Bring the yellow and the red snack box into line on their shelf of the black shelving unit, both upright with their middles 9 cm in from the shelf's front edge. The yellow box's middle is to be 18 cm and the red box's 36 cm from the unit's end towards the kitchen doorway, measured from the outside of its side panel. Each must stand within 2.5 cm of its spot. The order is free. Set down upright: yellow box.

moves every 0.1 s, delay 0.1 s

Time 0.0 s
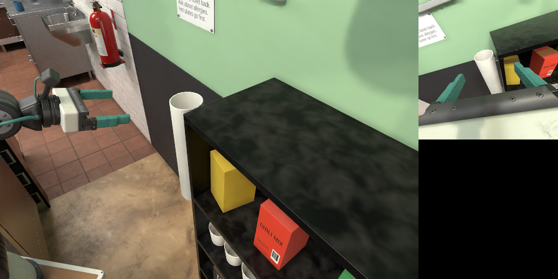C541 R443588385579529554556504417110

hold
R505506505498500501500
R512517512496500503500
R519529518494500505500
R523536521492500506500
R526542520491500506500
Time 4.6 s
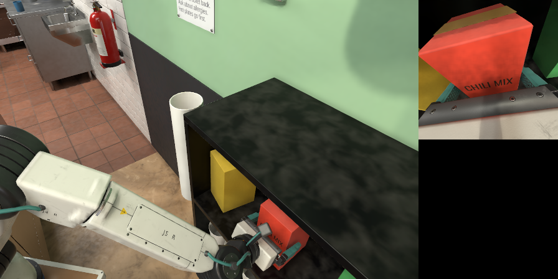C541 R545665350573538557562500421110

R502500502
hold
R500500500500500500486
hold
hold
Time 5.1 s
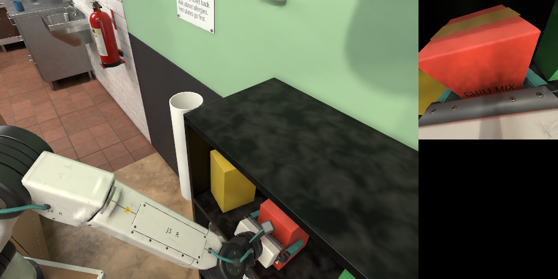C541 R546665350573538557562500421110

hold
hold
hold
R499498500
R500489500
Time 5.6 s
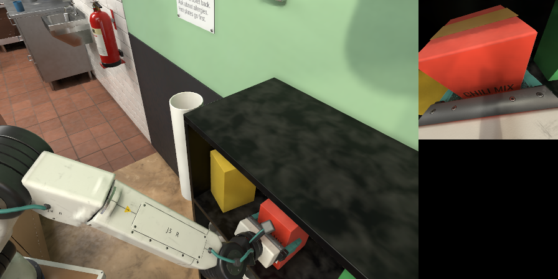C541 R546665350573538557562500421099

R500481500
R500484500
R500492500
R500498500501500499500
hold
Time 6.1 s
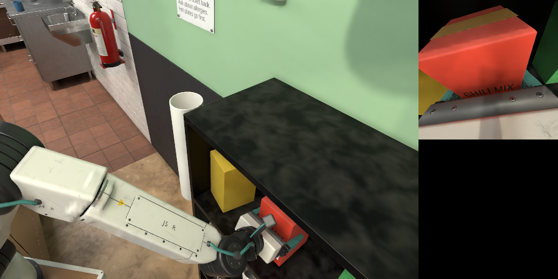C541 R546659350573537557562500421099

hold
R500499491500501500500
R501499482500502500500
R502499475500502499500
R502501472500502499500
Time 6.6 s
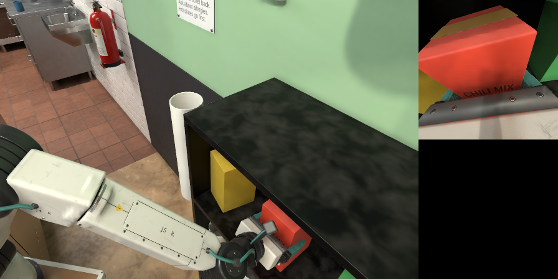C541 R546659343574537556560500420099

R501507477500502500500
R500513486
R500513494
R500509498500501500511
hold
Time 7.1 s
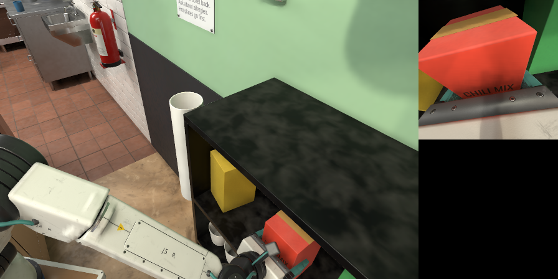C541 R547665336575538554558500419099

hold
R500502500
hold
hold
hold
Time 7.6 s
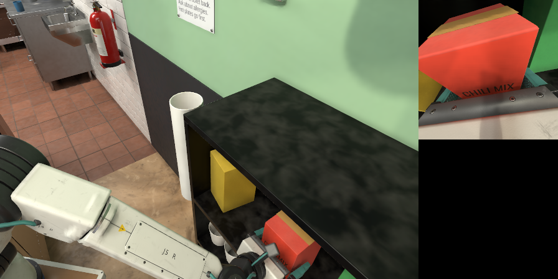C541 R547665336575538554558500419110

hold
R491500494
R482500488501500499500
R477500484503500496500
R477501485505500493500
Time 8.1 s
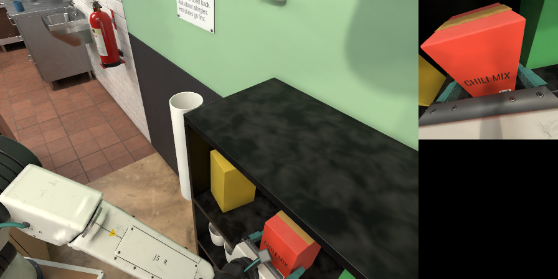C541 R539665331577533555558500419110

R481502489505500492500
R485503498505501493500
R483503507505503494500
R478503516504505494460
R474504526503508494460
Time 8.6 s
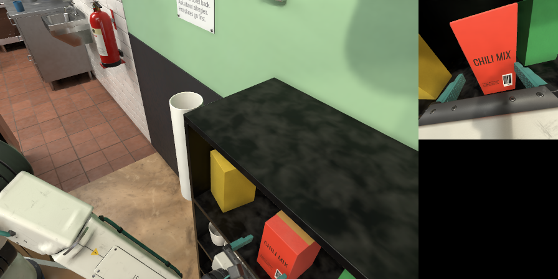C541 R530667333583519553554500416110

R472504533503509495460
R470507538502507498500
R470508541500504500460
R471507543498501503460
R473506543497498505460
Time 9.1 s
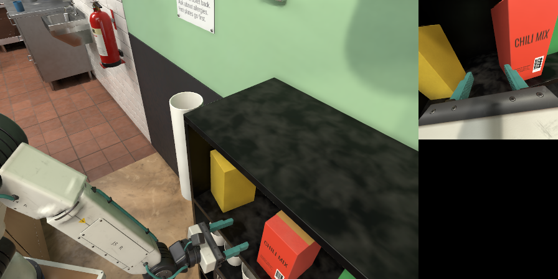C541 R513670354588517544545500410070

R474507544496494507460
R475507545495491509460
R476506543495490510500
R478505538495490509460
R484503529496493506470
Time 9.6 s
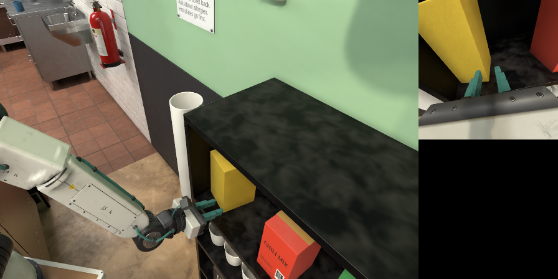C541 R500674377577534554557500418030

R490501519498496503500
R495501509499498502500
hold
hold
R500500500
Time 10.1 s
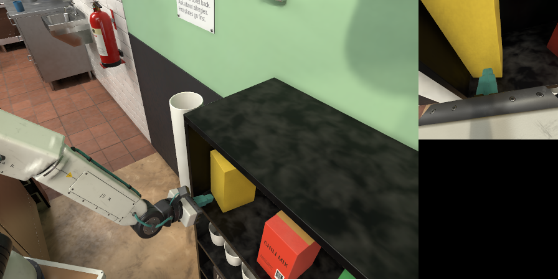C541 R497674382574537556560500420000

hold
hold
hold
R505500507
R509500513500501500500
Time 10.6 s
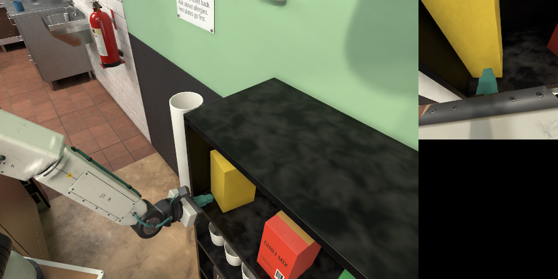C541 R498674383574537556560500420000

R508500513
R506500510
R507500505
R509500501
R513500496
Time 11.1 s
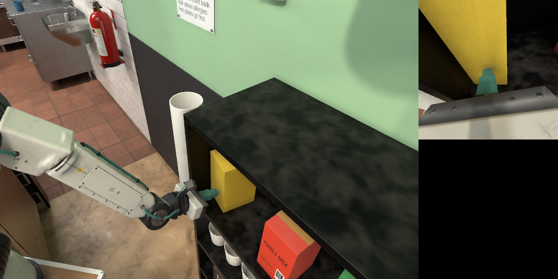C541 R503674387575537555559500420000

R517500494
R519500494
R517500495500501500500
R510501497
R503500499
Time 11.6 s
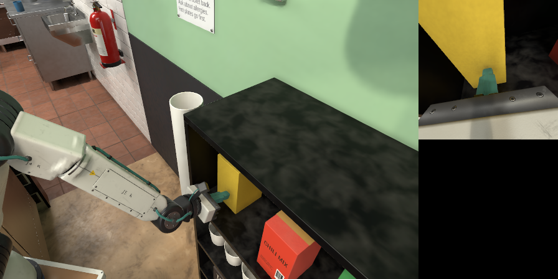C541 R511675385575538555559500419000

hold
hold
R497496499
R494490499
R491484498499498501500
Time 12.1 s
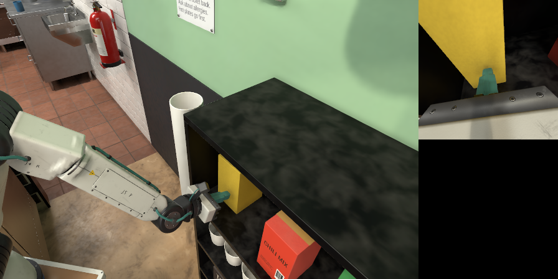C541 R510673384575537554559500419000

R489482497499496501540
R490484497500498500540
R493489500501501499540
R497494501501501499540
R499498500500500500540
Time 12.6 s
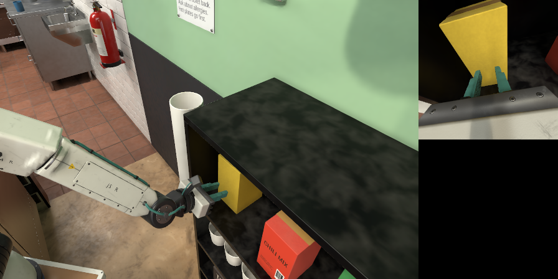C541 R505666384574537556560500420040

R500500499500500500540
R500500500500500500540
R500500500
hold
hold
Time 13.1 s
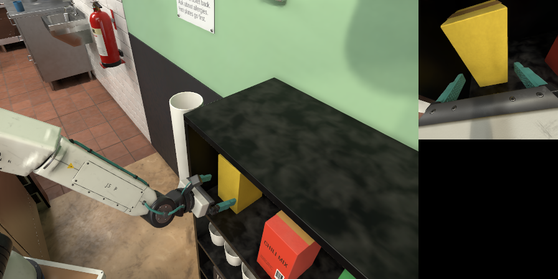C541 R505665384574538556561500420110

hold
R505499506
R511499512
R516500515
R519500516
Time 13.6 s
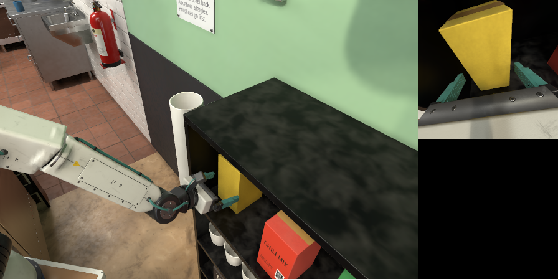C541 R510665388574538556560500420110

R520500516
R520499514
R516499512
R512499510
R507499505
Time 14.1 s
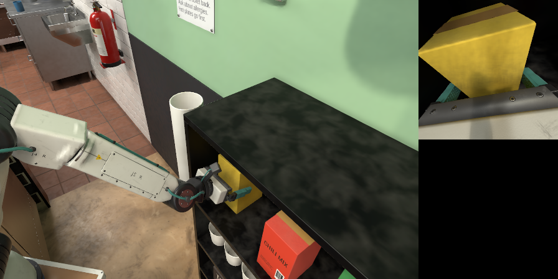C541 R520665396574538556561500420110

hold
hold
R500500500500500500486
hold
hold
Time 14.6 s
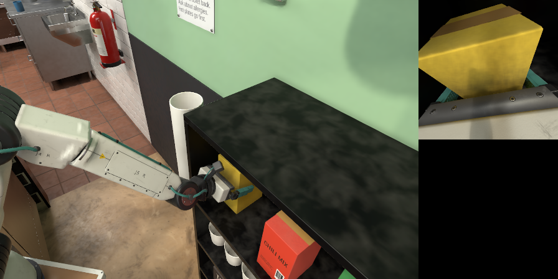C541 R520665396574538556561500420100

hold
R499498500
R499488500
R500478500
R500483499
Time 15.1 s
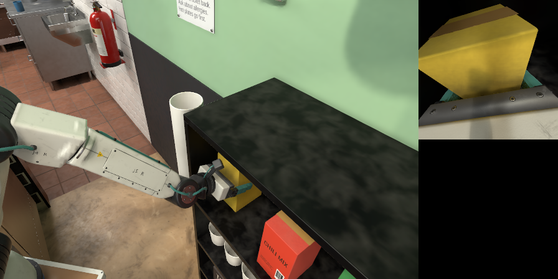C541 R520659396574538556561500420100

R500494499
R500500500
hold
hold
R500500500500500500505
